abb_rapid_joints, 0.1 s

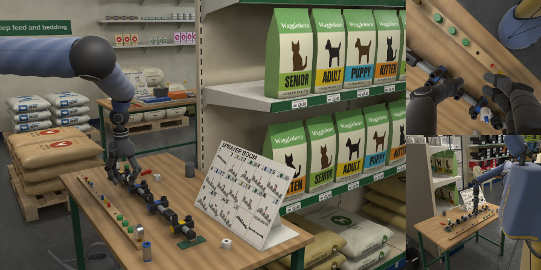R joints 80 105 -104 124 -69 -11 24, 342 -668 994, 0 0 -100, 12 99 0, 40, tips 0 -32 176, 15 30 178, -15 30 178. Torso joints 898. Base. Camera -946 -1317 1584, 93 23 -28, 24 -97 -1
MoveAbsJ [79.9,104.5,-103.7,123.9,-68.7,-10.9,24.1], vmax, fine, tool0;
g_MoveTo 39.6;
Set_thumb [0.0,-31.9,176.2];
Set_index [15.2,30.3,178.2];
Set_middle [-15.2,30.0,178.1];
Set_torso [898.0];
Set_base [0.0,0.0,0.0];

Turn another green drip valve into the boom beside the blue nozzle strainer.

MoveAbsJ [78.5,106.2,-103.7,124.5,-67.4,-11.0,13.7], vmax, fine, tool0;
g_MoveTo 40.1;
Set_thumb [0.0,-32.3,176.3];
Set_index [15.2,30.6,178.3];
Set_middle [-15.2,30.3,178.2];
